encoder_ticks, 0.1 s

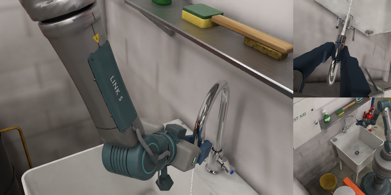R joints 28 44 119 -60 -51 16, 637 -131 1100, 80 33 -49, -39 92 -1, 22. Torso joints 380. Camera 282 -552 1576, 40 74 -54, 88 -48 0
2363,2547,3405,1369,1470,2232,22,380

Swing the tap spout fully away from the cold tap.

2354,2541,3421,1400,1474,2224,9,380
